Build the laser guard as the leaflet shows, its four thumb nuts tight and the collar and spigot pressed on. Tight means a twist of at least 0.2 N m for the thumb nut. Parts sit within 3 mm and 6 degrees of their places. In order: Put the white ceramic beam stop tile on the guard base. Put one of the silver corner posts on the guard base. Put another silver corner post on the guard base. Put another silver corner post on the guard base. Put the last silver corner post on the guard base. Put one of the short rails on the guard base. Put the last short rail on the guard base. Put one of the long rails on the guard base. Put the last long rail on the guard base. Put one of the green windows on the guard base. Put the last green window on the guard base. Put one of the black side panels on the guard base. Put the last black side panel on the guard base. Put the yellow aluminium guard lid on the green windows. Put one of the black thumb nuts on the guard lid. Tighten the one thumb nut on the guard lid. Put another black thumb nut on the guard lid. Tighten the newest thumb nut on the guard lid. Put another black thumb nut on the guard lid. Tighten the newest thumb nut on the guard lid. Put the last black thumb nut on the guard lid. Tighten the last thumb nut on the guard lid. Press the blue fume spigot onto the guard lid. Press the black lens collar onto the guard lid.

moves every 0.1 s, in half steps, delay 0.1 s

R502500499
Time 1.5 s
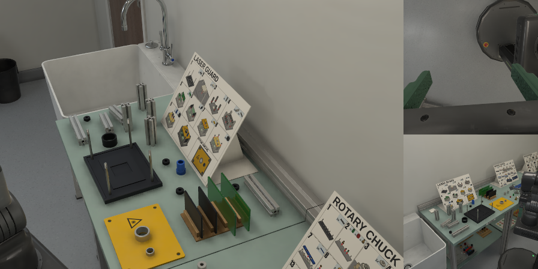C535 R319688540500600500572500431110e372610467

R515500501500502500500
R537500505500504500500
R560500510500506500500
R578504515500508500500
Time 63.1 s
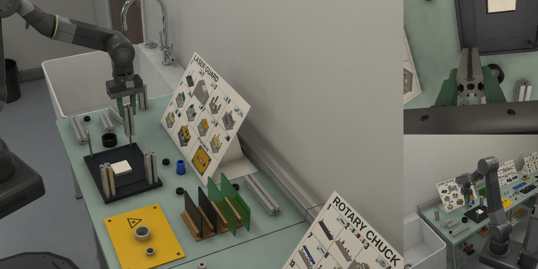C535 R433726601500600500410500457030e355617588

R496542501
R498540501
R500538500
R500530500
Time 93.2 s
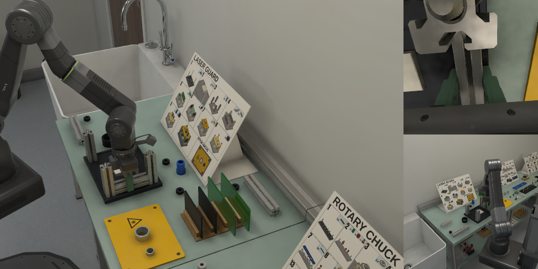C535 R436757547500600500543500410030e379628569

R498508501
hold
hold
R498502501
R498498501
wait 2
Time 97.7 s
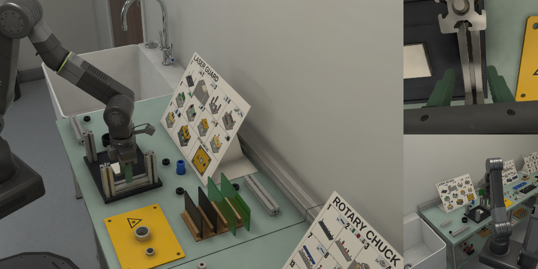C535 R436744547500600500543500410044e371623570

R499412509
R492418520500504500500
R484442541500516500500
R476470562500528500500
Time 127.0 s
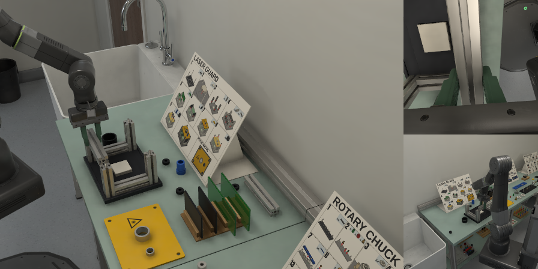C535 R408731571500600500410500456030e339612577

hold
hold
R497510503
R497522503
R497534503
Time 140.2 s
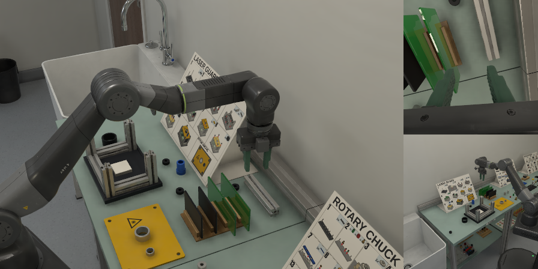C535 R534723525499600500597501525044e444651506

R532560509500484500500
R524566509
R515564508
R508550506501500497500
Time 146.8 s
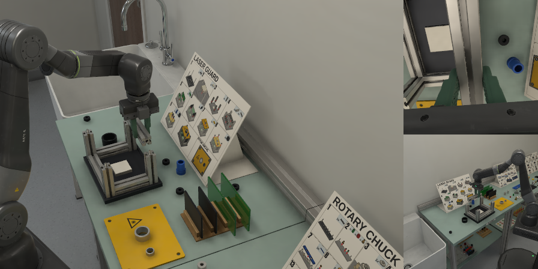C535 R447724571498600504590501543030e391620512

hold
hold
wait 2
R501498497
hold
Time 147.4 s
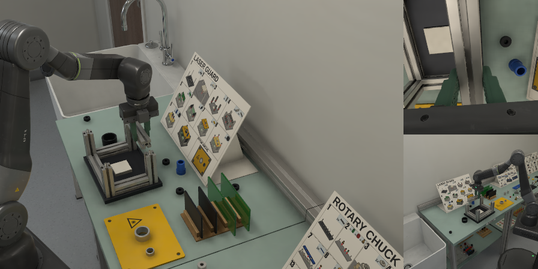C535 R447727571498600504590500543030e391620513

hold
R499496498
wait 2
R499504498
R499510498
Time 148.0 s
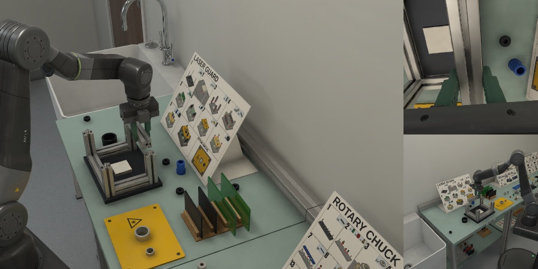C535 R447727571498600504590500543030e391620513

R499512498
R499510498
R499506496
R501500496
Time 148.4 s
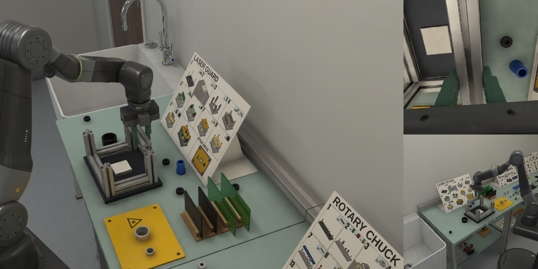C535 R447730571498600504590500543030e392621514

R503496495
R503496495
R501496496
hold
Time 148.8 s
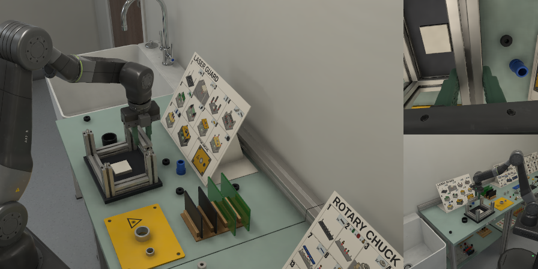C535 R448730570498600504590500543030e392621514

hold
R499498496
R498498494497500499500
R498500494
R499500496496500499500
R501500496496500499500
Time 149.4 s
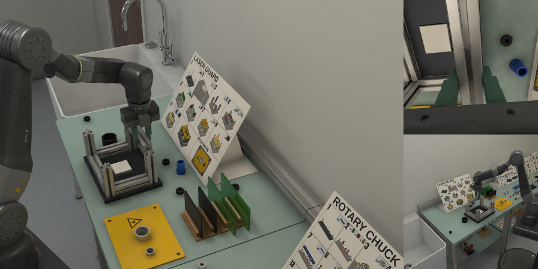C535 R448730570498600503590500543030e392621514

R501502496497500499500
R501502496497500499500
R501502496497500497500
R501504496497500499500
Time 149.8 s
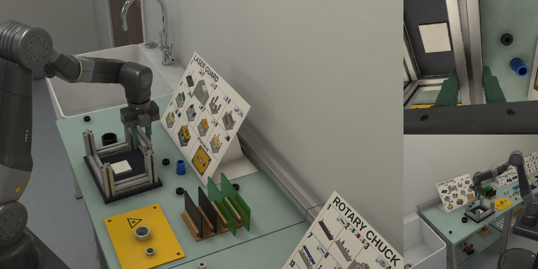C535 R448731570499600501590500543030e392621515

R499506496
R501506496
hold
hold
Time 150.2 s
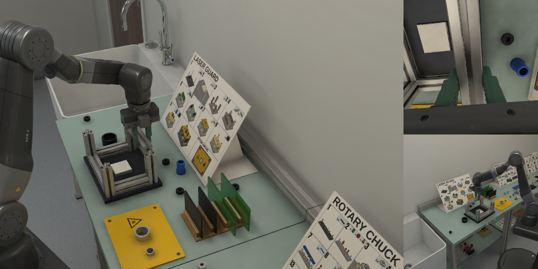C535 R448732570500600500590500543030e393622516

hold
R499508496
R499520496
R498532494
R498540494
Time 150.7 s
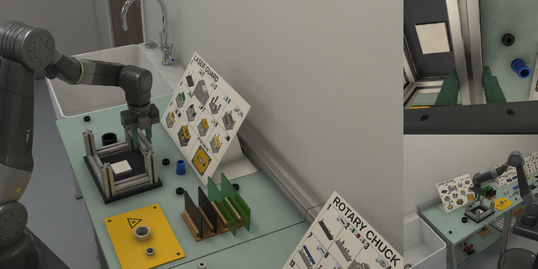C535 R448734570500600500590500543030e393623517

R498544494
R501542496
R501542497
R501542497
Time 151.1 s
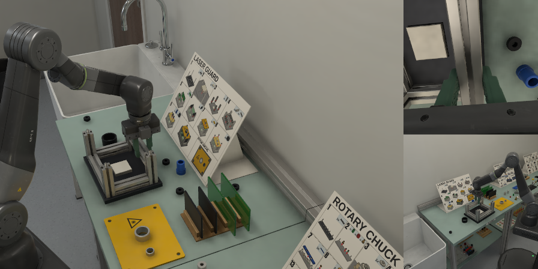C535 R448744570500600500590500543030e396625521

R500540500
R500534500
R499526498
R497516499
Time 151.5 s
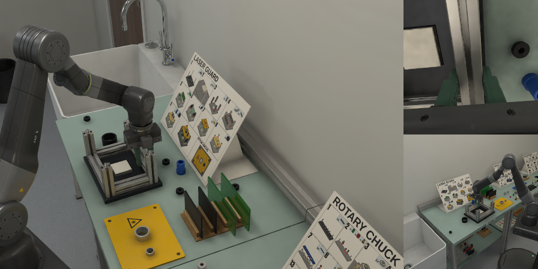C535 R448752570500600499590501543030e399629526

R497506499
hold
R499498498
hold
hold
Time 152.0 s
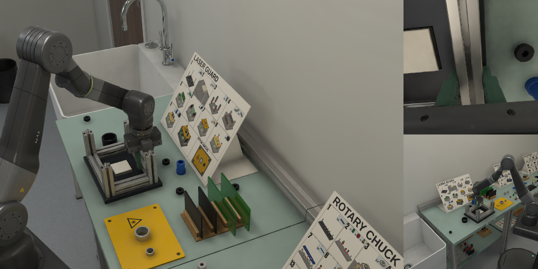C535 R448755570500600499590500543030e400630527

R499500498
R497502499
R497504497
R497502497
R499502498
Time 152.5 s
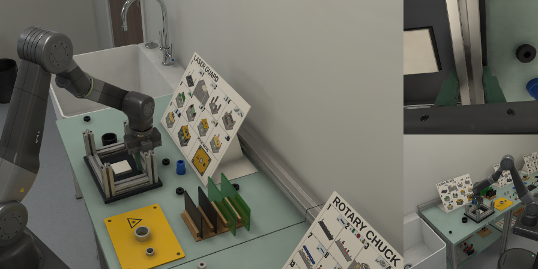C535 R448756570500600499590501543030e400630528

R499504498
R499504498
R497504499
hold
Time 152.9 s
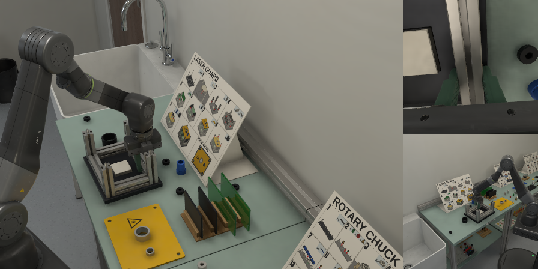C535 R448757570500600499590500543030e401631528

R497502499
hold
hold
R497504499500500500515
R497504499500500500514
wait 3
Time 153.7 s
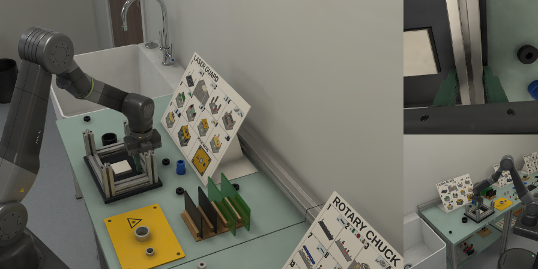C535 R448758570500600500590500543044e401631528

hold
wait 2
R497480497
R497454497
R497426497
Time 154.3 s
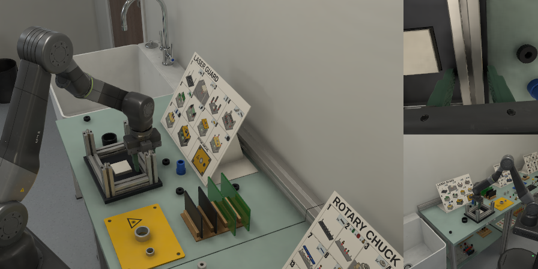C535 R448756570500600499590501543044e400630528

R497412497
R497406497
R499406498
R513412487
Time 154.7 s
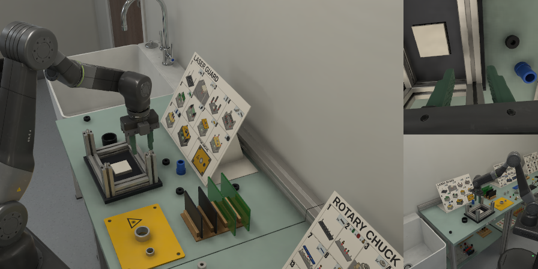C535 R447736570500600500590500543044e394623519

R530424476
R552452460
R569480448500502500494
R576496442
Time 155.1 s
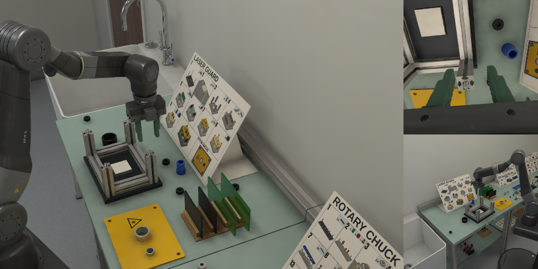C535 R456723564500600500590500543044e393620511

R575498440500502500500
R577496439500502500504
R577496439499502498495
R577498439
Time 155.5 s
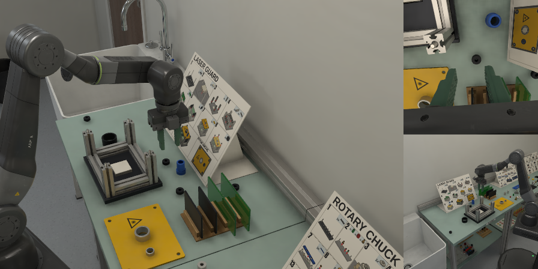C535 R473722551499600500591501542038e401622509

R576498442
R576500442500500500505
R578500441500502500489
R576502442
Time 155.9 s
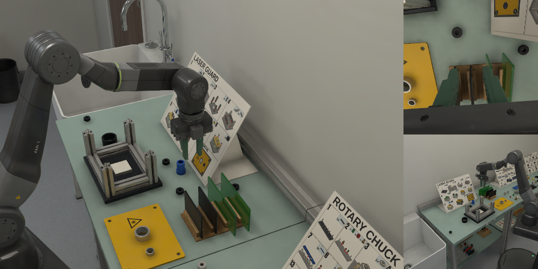C535 R490722539499600500591501541033e410625506

R572502443
R570502442
R569502440499502498500
R567506441
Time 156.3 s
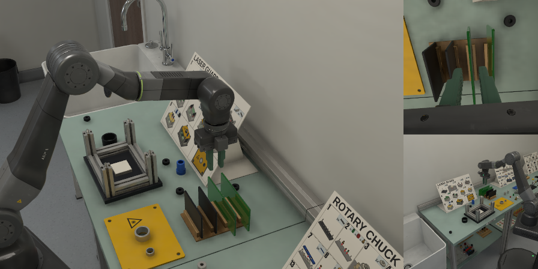C535 R506723526499600500591500540022e421630503

R563514442
R552530447
R538540454
R523538467
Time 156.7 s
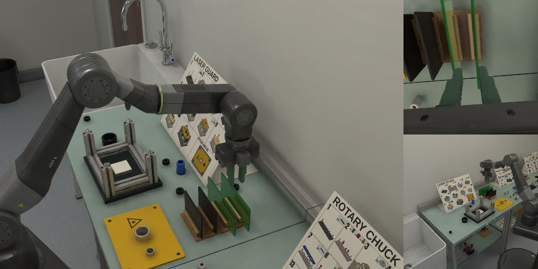C535 R518727515500600500592500540022e432637500

R514526479
R507514489
hold
hold
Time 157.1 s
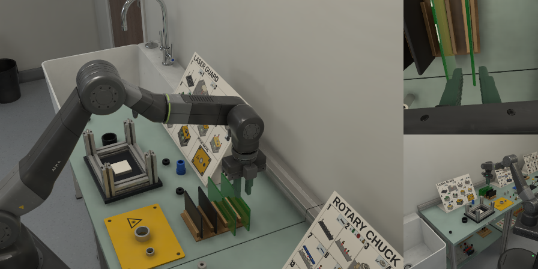C535 R523733510500600500592500540022e437640499

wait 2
R496498501
R494498502
hold
R496496501
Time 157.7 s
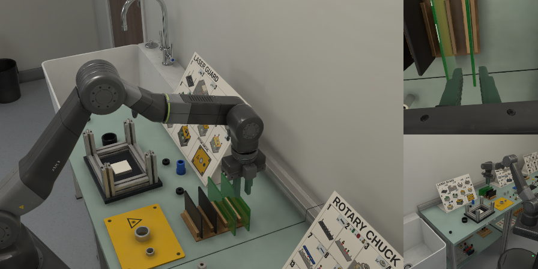C535 R522733510500600500592500540022e437640499

hold
hold
R500510500
R500524500
R501538502
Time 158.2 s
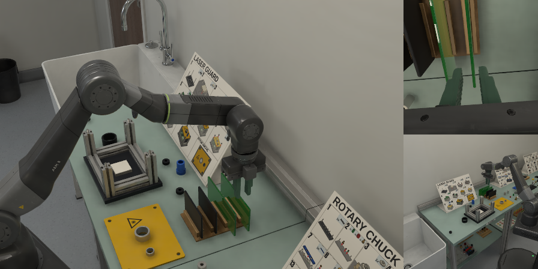C535 R523735511500600500592500540022e437640499

R501544504
R499544503
R497538499
R496528499
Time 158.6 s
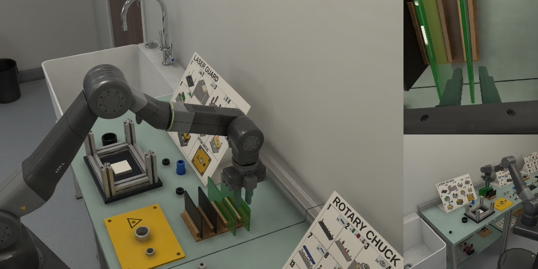C535 R523744511500600500592500540022e440644500

R496518499
hold
hold
R498498501
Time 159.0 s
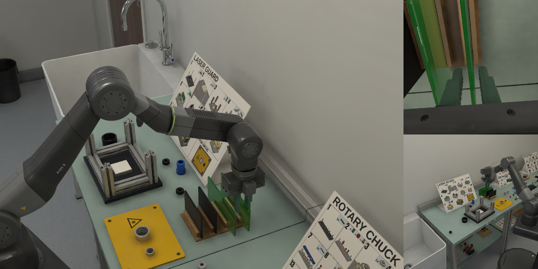C535 R523748511500600500592500540022e441645500

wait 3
R498498501
R500498500
R500496500
hold
hold
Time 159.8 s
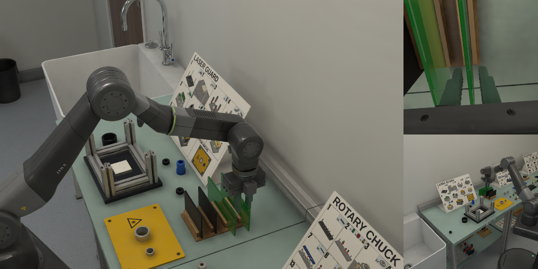C535 R523748511500600500592500540022e442646501

hold
R498498501500500500478
hold
hold
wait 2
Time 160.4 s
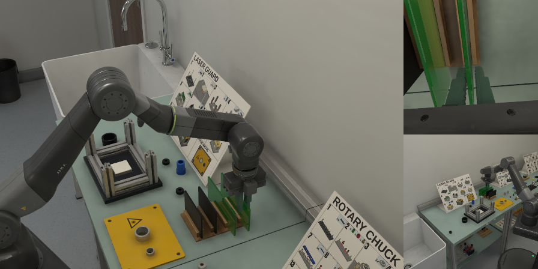C535 R524748511500600500592500540005e442646501

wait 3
R498480501
R498456501
R496430501
R496414501
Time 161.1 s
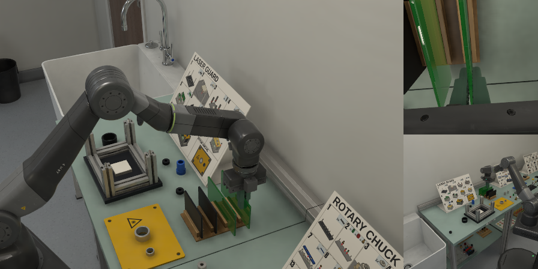C535 R524745511500600500592501540005e440644500

R496406501
R498404501
R499406503
R494412506
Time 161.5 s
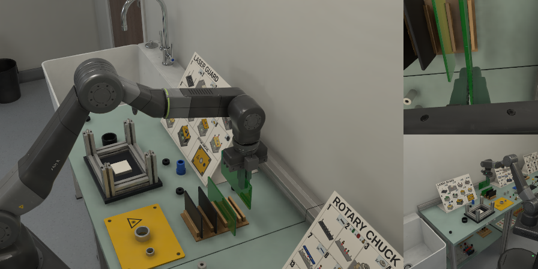C535 R523725511500600500592500540005e435639499

R471432522
R448456540
R431478552
R424492556
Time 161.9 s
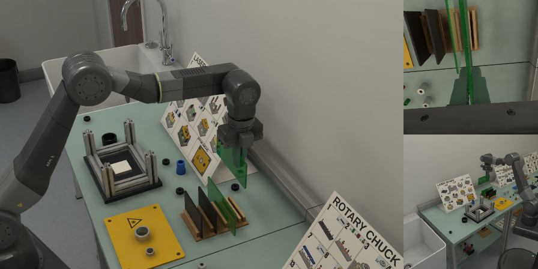C535 R520711515500600500592500540005e428633499

R422496557503498501500
R421494555
R423492554
R423492554
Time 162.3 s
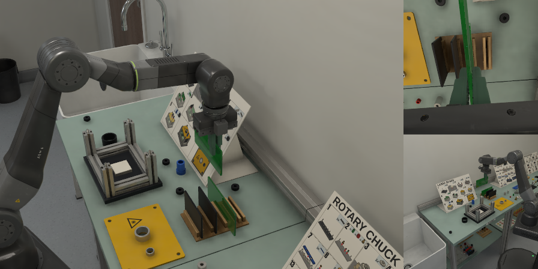C535 R502709528500600500591500540005e416626501

R425494555501498502500
R425498555
R425500554503500501500
R427498553
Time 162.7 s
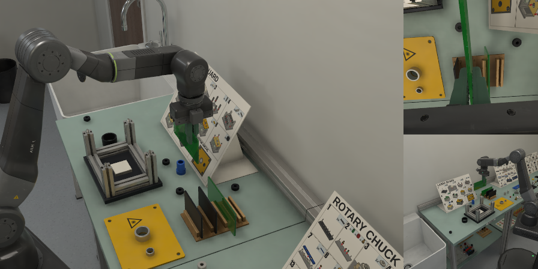C535 R486708540499600500591500541005e405622503

R429496554503498501500
R432498556
R427498553
R421498548
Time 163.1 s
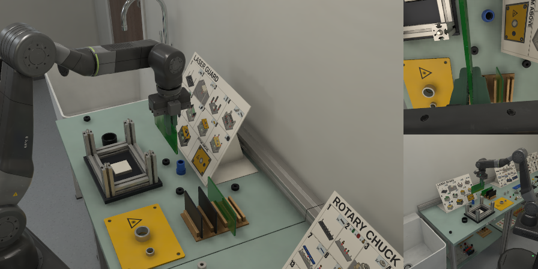C535 R471708552499600501591500542005e397619504

R423500548503498501500
R429504548
R442516542
R457526529
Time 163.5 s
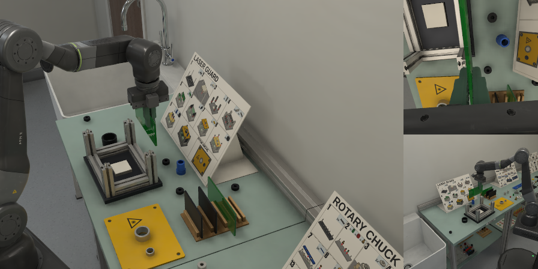C535 R455709563499600502591500543005e389617505

R476530512
R492526501
R499516496
hold
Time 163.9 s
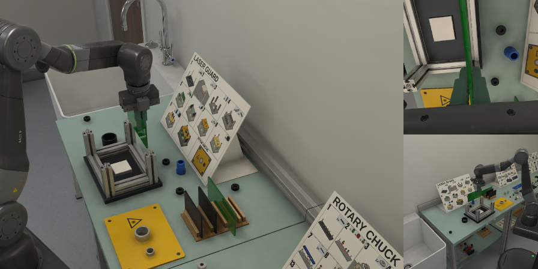C535 R449714567499600502591500543005e388617507

hold
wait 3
R499498496
hold
R499498496
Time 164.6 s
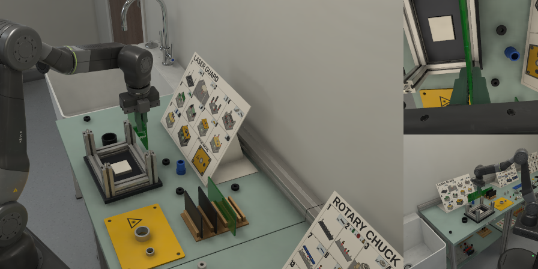C535 R449716567498600502590500543005e389618507

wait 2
R500500500
R502502499
R502504499503498501500
R500504500
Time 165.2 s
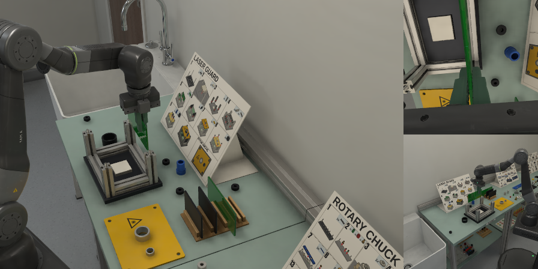C535 R449716567498600502590500543005e389618508

hold
hold
hold
R499502498
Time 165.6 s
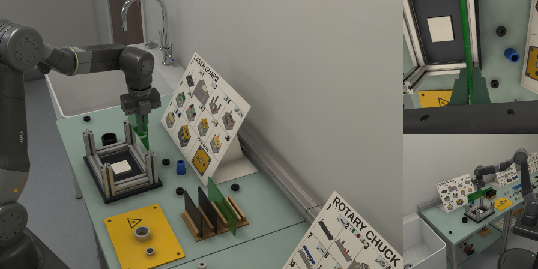C535 R449717567498600503590501543005e389618508

R500506500
R500508500
R499506498
hold
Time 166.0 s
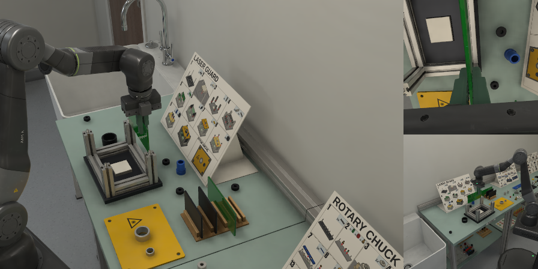C535 R450719567498600503590501543005e390618509

R497500499
hold
hold
R499498498497500499500
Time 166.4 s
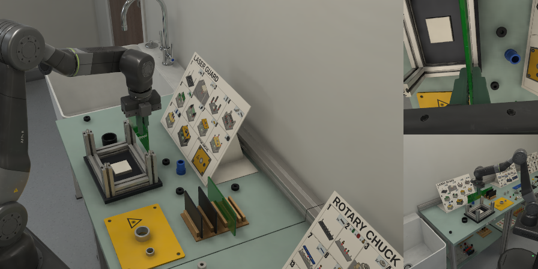C535 R449719567498600503590501543005e390618509

R499500496
R497500499497500499500
R497500499497500499500
R496500499497500499500
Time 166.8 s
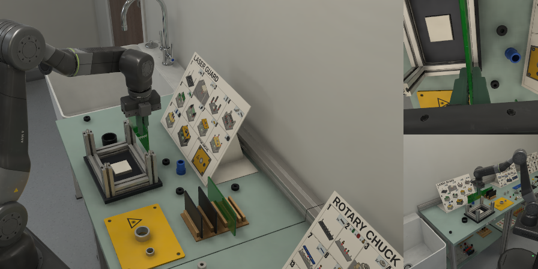C535 R449719567499600501590501543005e390619509

R497502499497500499500
R497506499
R497508499
hold
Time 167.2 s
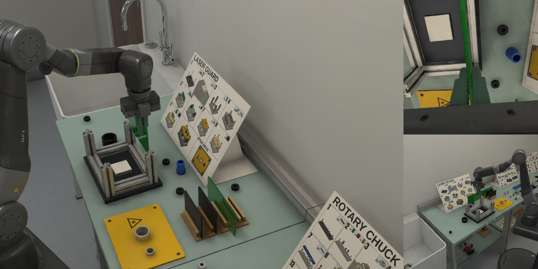C535 R449720567499600499590501543005e390619510

hold
R499498498
hold
R499500498
R497506499
R497516499
R497528499
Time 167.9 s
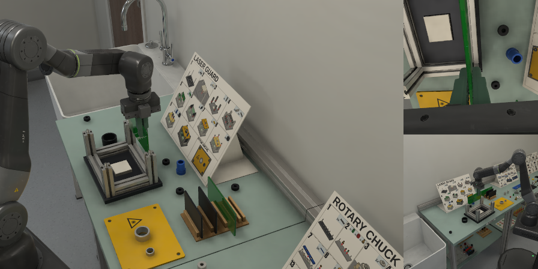C535 R449722567499600499590501543005e390619511

R497536497
R498538494
R500538494
R499534496
